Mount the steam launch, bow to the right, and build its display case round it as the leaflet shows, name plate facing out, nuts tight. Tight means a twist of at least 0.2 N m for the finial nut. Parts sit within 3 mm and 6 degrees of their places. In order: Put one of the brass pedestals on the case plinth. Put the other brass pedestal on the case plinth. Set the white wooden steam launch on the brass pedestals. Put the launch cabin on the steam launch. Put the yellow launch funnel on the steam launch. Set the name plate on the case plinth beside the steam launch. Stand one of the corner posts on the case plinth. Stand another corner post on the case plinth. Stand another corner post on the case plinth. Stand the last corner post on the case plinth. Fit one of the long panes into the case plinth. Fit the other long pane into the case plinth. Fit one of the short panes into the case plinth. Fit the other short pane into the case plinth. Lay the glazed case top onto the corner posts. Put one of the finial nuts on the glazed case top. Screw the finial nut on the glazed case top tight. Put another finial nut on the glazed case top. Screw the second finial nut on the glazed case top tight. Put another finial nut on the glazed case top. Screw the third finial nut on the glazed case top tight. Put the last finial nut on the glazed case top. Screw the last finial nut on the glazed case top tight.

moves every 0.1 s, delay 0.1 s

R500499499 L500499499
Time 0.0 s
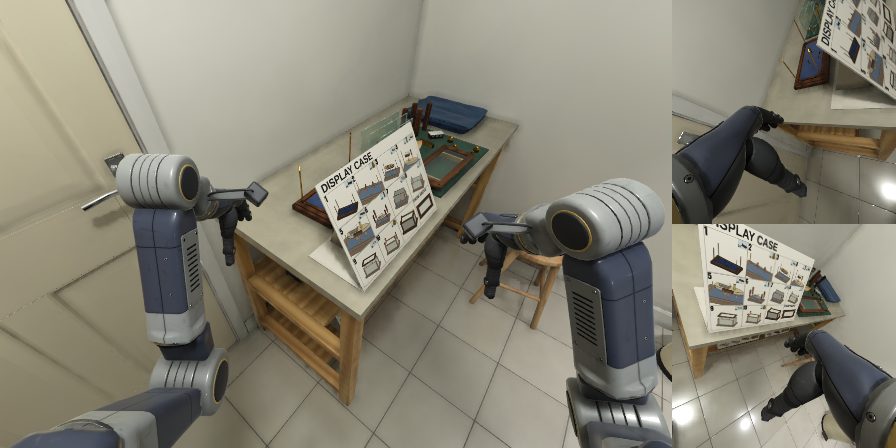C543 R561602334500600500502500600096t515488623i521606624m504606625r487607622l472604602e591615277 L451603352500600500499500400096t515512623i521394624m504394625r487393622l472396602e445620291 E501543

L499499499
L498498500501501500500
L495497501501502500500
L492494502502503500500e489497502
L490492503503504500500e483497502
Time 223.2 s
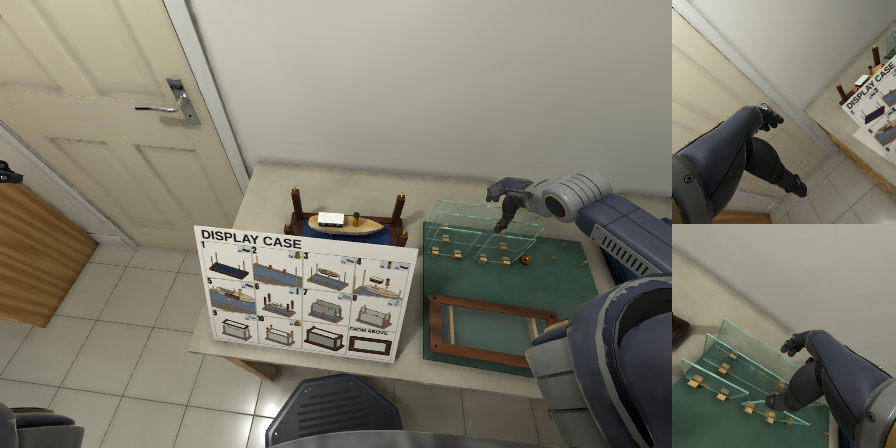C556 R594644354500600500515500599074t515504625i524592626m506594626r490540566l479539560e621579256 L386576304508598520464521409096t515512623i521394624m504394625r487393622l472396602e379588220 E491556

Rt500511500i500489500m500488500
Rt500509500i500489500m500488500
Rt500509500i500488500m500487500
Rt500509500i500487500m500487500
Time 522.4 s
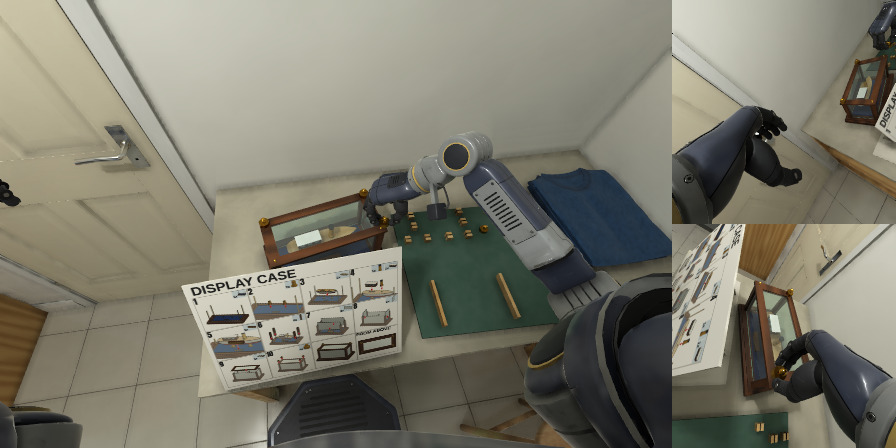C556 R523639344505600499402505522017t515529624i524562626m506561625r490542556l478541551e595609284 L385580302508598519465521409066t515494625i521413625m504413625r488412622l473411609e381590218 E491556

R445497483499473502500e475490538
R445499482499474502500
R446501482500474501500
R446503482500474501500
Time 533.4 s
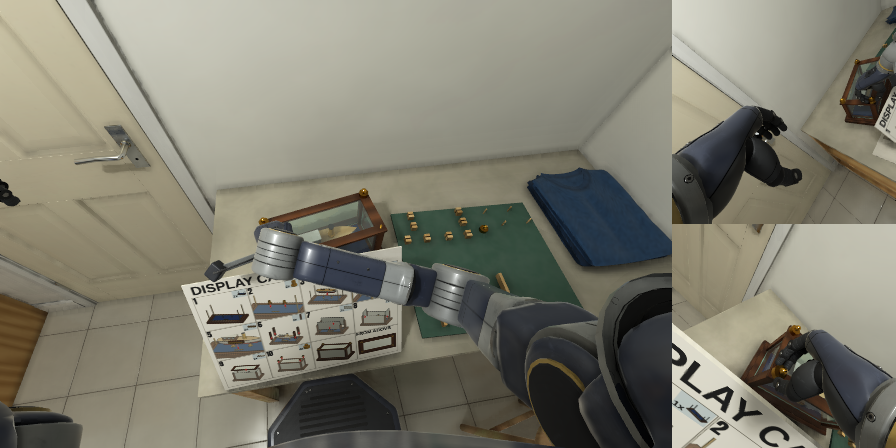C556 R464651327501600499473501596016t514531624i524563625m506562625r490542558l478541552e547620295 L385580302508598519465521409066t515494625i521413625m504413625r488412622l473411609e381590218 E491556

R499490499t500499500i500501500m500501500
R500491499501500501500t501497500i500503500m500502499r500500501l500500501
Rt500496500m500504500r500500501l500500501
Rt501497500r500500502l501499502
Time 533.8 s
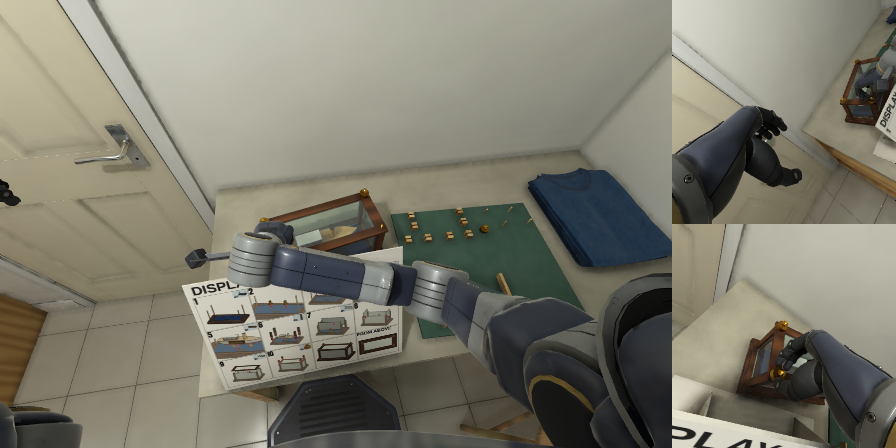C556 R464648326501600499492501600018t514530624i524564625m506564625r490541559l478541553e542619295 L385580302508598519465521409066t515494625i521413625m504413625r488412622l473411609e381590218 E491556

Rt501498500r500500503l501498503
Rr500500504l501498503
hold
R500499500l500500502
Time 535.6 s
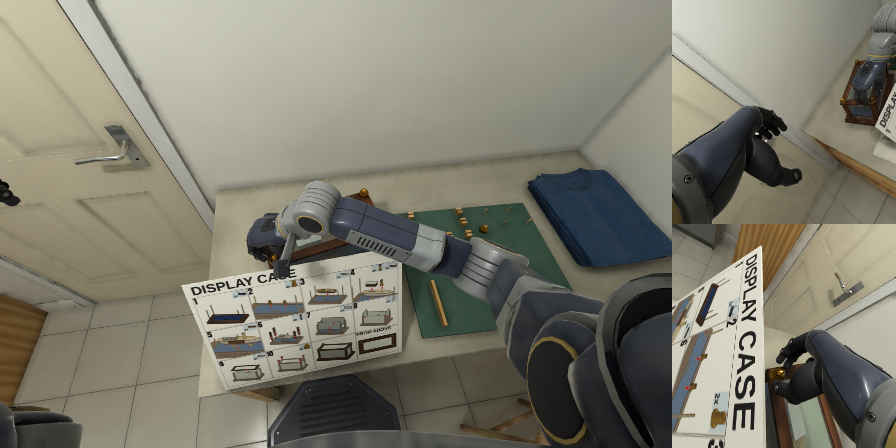C556 R464648326501600501402501519025t515527624i524567625m506567625r490541565l479539559e563612304 L385580302508598520465521409066t515494625i521413625m504413625r488412622l473411609e381590218 E491556

R502498500499450501500m500499500
R501499500499449501500t500504500i500496500m500495500
R501501500499449501500
R500503500500463501500t500504500i500496500m500495500
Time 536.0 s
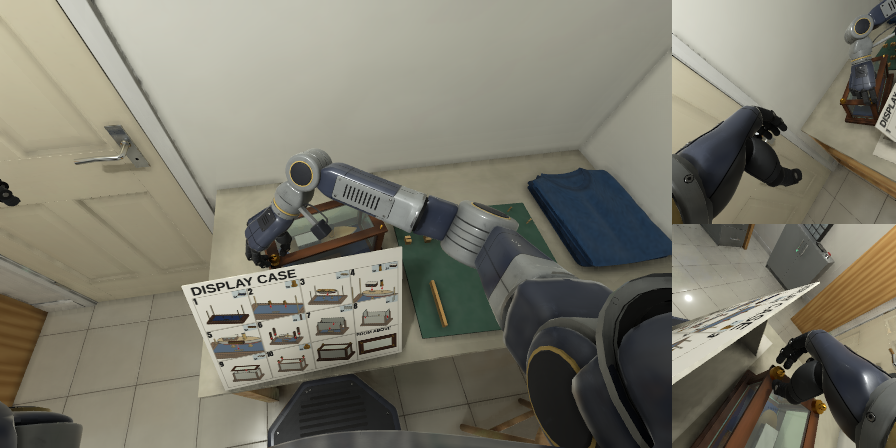C556 R464649326501600500416501445023t515528624i524566625m506565625r490541565l479539559e554602314 L385580302508598520465521409066t515494625i521413625m504413625r488412622l473411609e381590218 E491556

R500506499500486501500t500504500i500495500m500499500
R502506499500513500500e511506496
R503505498500537499500t501504499i499499500m500498499e532517488
R503503498500548500500t503509498i499498499m500495498r500500498l500501499e538523481
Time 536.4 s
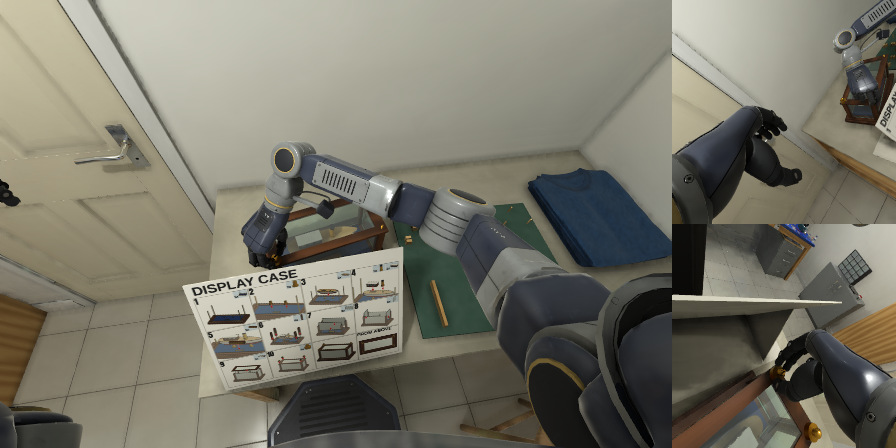C556 R465651327500600500431500427017t513530625i525562626m506562626r490541565l479539559e549599316 L385580302508598519465521409066t515494625i521413625m504413625r488412622l473411609e382590217 E491556

R502501498500550500500t504512497i499496499m500492498r500500497l501501498
R501500498501550500500i499496499m500491497l501500497
R500500498501549500500t502512497i499495499m499490497r500500497l500500498
R499500498500548501500t502513496i499494498m499489496r499500497l500500498
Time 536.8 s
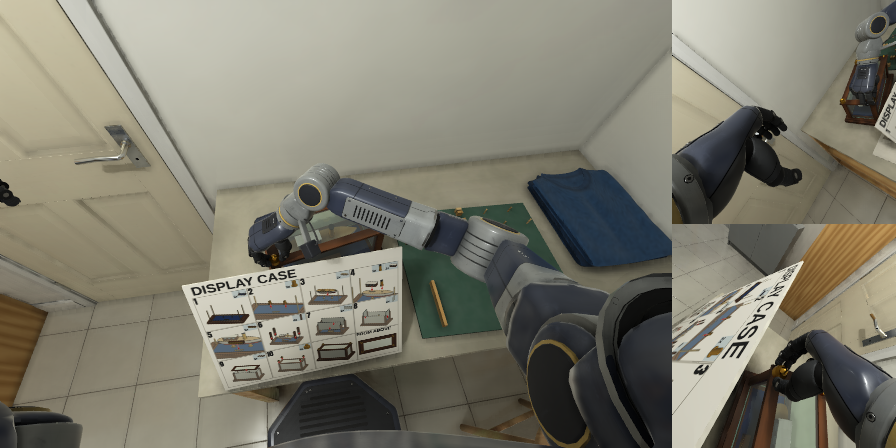C556 R464651326501600500400501492017t515531624i524562626m507563626r491541563l479539557e562608307 L385580302508598520465521409066t515494625i521413625m504413625r488412622l473411609e381590218 E491556

R499499498500549501500
R499499498500550501500t502516495r500501497l501501498
R499499499501551501500t502517495i499494498m500489496l501501498
R499499499501553500500t502518494r500501498l500501498e466509492
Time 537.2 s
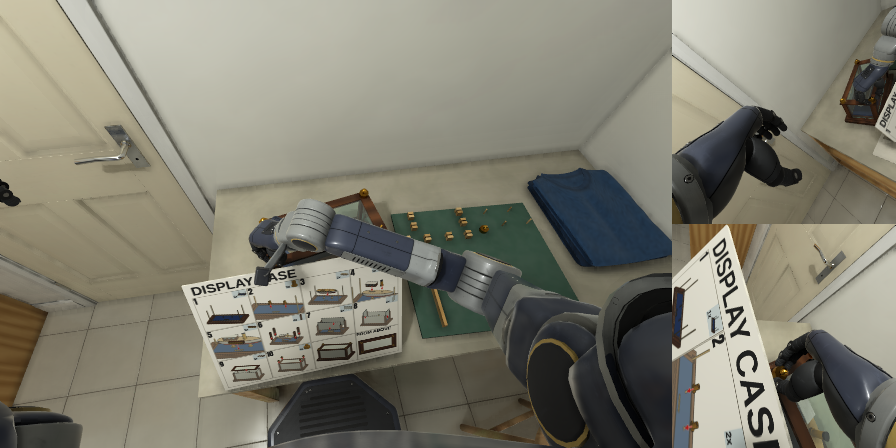C556 R464651326501600499421501561016t515530624i524561625m506562626r490541560l479540555e559618296 L385580302508598519465521409066t515494625i521413625m504413625r488412622l473411609e381590218 E491556

R499499499501553500500
R499497499501546501500t501512497i499496499m499492497l500500499
R499493499501525501500t500503500i500499500m500498500l501500500
R500489499t500499500i500501500m500501500r500500501l501500501
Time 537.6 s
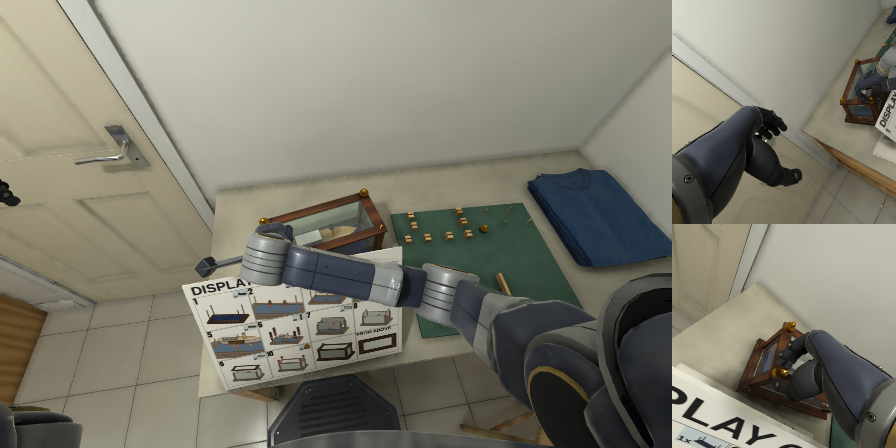C556 R464651327501600499484501599016t515531624i524561625m506563626r490542558l479541553e544620294 L385580302508598519465521409066t515494625i521413625m504413625r488412622l473411609e381590218 E491556

Rt501497500i500503500m500502499
Rt500495500i500505500m500504499
Ri500505500r500500502l500499502
Rt500499500l500498503
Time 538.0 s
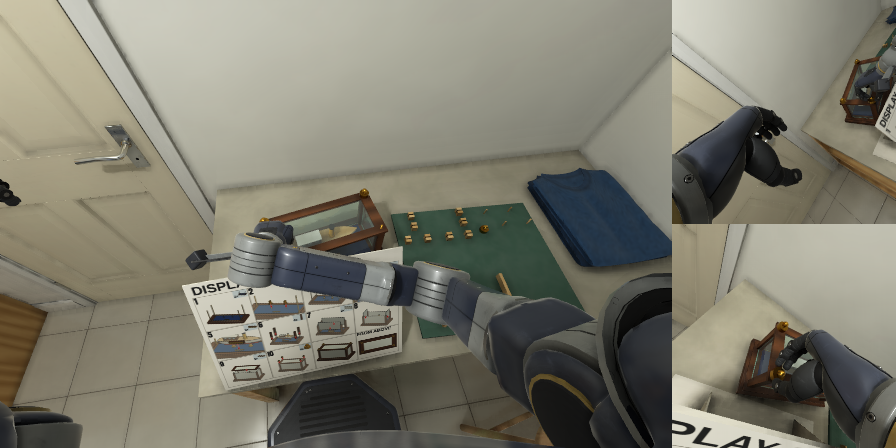C556 R463649326500600500490500600021t515528625i524563625m506565626r490541559l479541554e542620295 L385580302508598520465521409066t515494625i521413625m504413625r488412622l473411609e381590218 E491556

R500499500500493500500r500500502e506499503
R501499499500473500500r500500502l500499502
R503498498500456500500r500500502l500500502e538502499
R503498498500449501500r500500502
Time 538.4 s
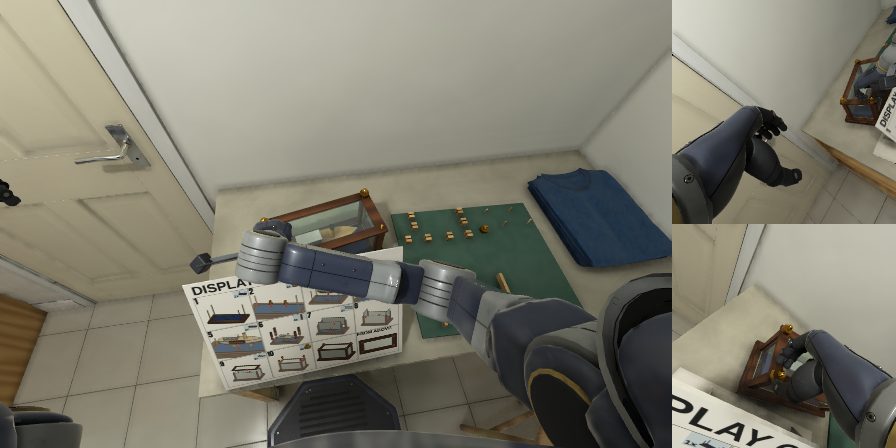C556 R463649327501600500480500598025t515527625i524566625m506567626r490541561l479539556e547620295 L385580302508598519465521409066t515494625i521413625m504413625r488412622l473411609e381590218 E491556

R503499498500448501500r500500502l500500502e534490509
R502499498500448501500r500500502
R502499500500449501500
R502500500499450500500r500499501
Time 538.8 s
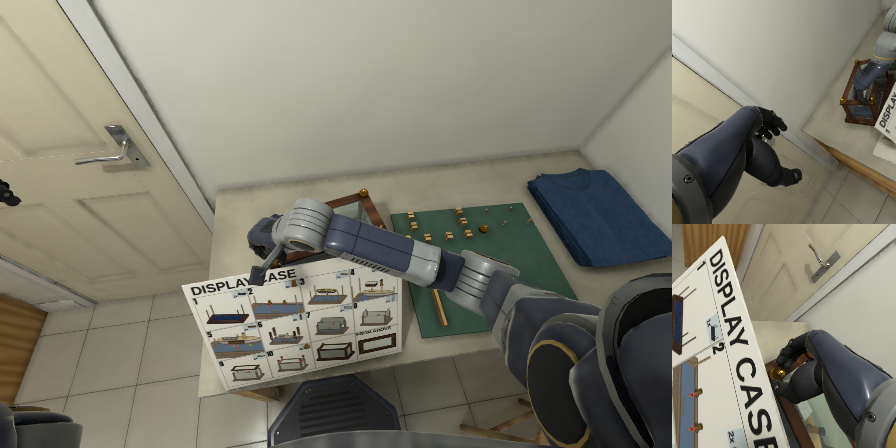C556 R464648326501600500412501548025t515527625i524567625m506567626r490541564l478538559e561616299 L385580302508598520465521409066t515494625i521413625m504413625r488412622l473411609e381590218 E491556

R502500500499451500500r500499501
R502499500499450501500
R501498500499450501500t500504500i500497500m500496500
R501499499499449501500t500506500i500496500m500494500
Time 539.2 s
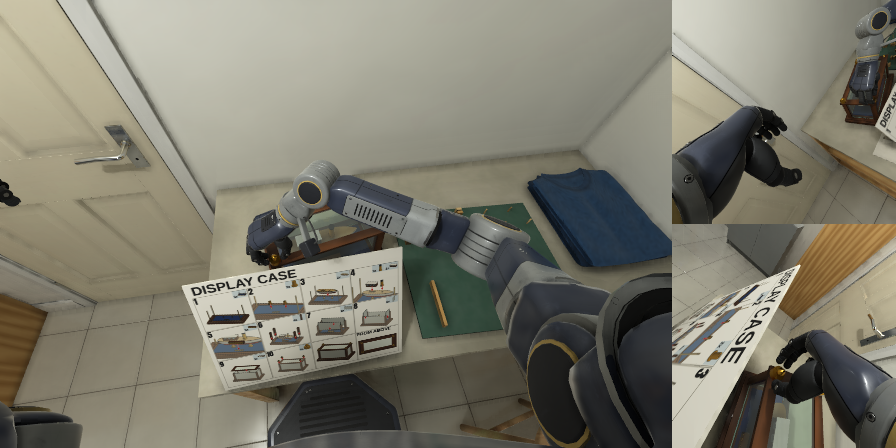C556 R465649326501600500404501474025t515527625i524567625m506567626r490540566l478538559e561605310 L385580302508598519465521409066t515494625i521413625m504413625r488412622l473411609e381590218 E491556

R501501499500451501500i500496500m500494500
R500504500500470501500t500504500i500495500m500496500
R501507500500494500500t500503499i500499500m500498499
R503507499500520500500t501508498i499497499m500496498r500500499l501501499e518510494
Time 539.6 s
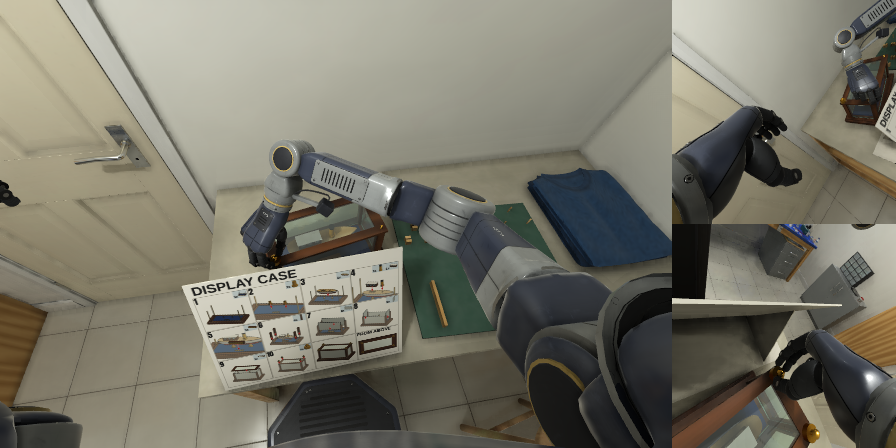C556 R464649326500600500437500422014t515532625i524562625m506561626r490540566l478538559e546597316 L385580302508598519465521409066t515494625i521413625m504413625r488412622l473411609e381590217 E491556

R503506498500541500500r500500497l501501498e536520486
R503506498500550499500t501507498e538524480
R502506498500551499500r500500498l500500498e531523478
R501506497500549500500t502507498r500501498l500500498
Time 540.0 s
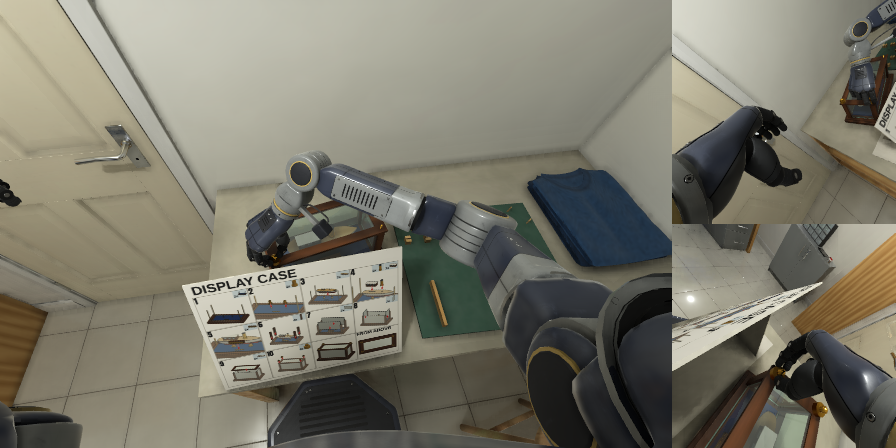C556 R464650327500600500408500460012t513534624i523560625m507562625r490540563l479539557e558604312 L385580302508598520465521409066t515494625i521413625m504413625r488412622l473411609e381590218 E491556

R500506497500548500500t502508498i500497499m499494498r500501498
R500505497500548500500t503509497m499493498r500501498l500501498
R500505498500549501500
R499505498500551501500t504511497i499497499m500492498r499501498l500501498
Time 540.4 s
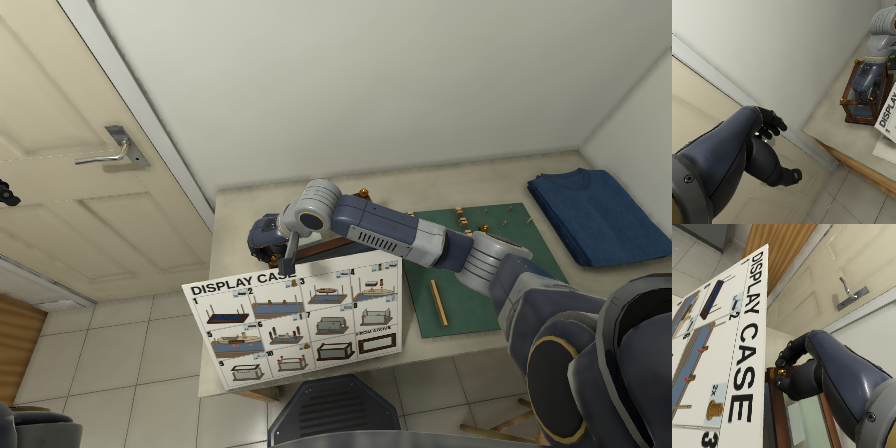C556 R464650327501600501405501532011t513535623i524560625m506562625r490541561l479540555e563613303 L385580303508598520465521409066t515494625i521413625m504413625r488412622l473411609e381590218 E491556

R499505498499552500500
R499505498500552500500t504513497i499496499m500492497r500501498l500501498e464508492
R499505499500553500500t504514496m500491496r500501498e460501499
R499502499500540501500t502507498i500498499m500495498r500500499e466498501
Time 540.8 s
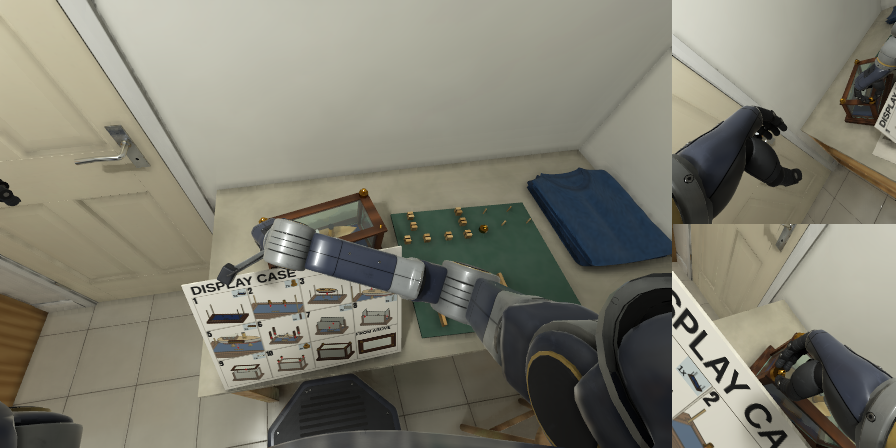C556 R463650327501600500454501589010t513535623i523559624m506562626r490542559l478541553e551620296 L384580303508598520465521409066t515494625i521413625m504413625r488412622l473411609e381590218 E491556

R499497498501518501500t501500500i500501500m499500500r500499501l500499501
R499495499t501498500i500503500m500501500
R500495499t501497500i500504501m500502500r500500501
Rt501496500i500505501m500504500
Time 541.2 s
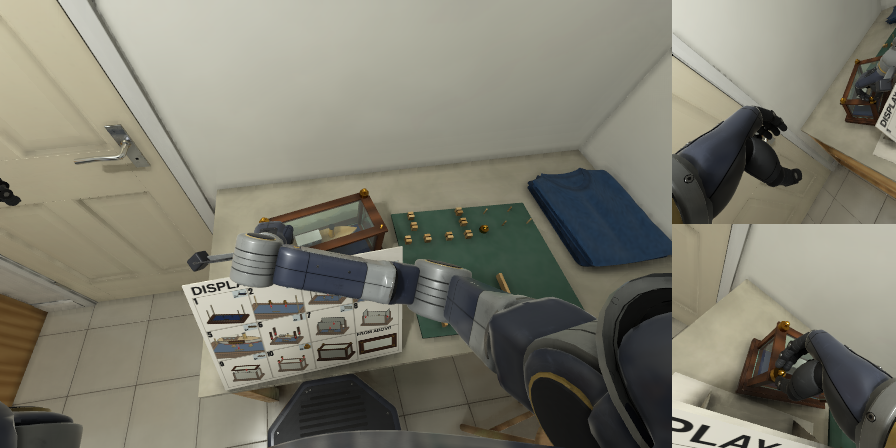C556 R464649327501600500488500599012t512533624i523559624m506562626r490542559l478541553e543619296 L385580303508598519465521409066t515494625i521413625m504413625r488412622l473411609e381590218 E491556

Ri500503500m500504500
Rt501497500i500503500r500499503l500500502
R501499499500488500500t502497501r500499505l500500503
R501499499500468500500i500502501r500499505l500500503
